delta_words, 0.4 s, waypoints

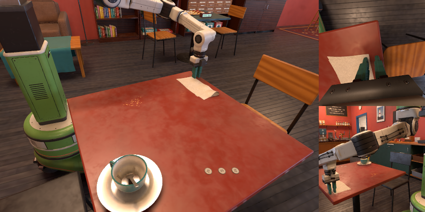R 241 494 999, 0 100 -1, 88 0 47, 20. Camera 1249, 2 59 81, 100 -3 0

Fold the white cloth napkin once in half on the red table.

R right 6 up 39 near 19 tipaway 0 close 6
